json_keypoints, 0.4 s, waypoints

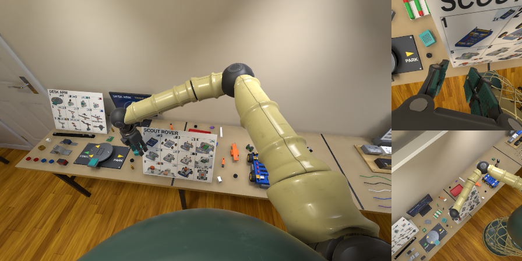R 658 195 986, 4 -5 -100, -68 -74 1, 46. Base. Camera 128 -14 1658, 66 -12 -74, -18 -98 0
{"arm": {"points": [653.6, 201.1, 1105.3, 680.2, 219.0, 985.0, 635.6, 170.5, 986.0]}, "base": [0.0, 0.0, 0.000]}

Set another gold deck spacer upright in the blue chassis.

{"arm": {"points": [675.0, 288.0, 988.5, 696.3, 313.1, 868.5, 653.7, 262.8, 868.5]}, "base": [0.1, 0.0, 0.000]}
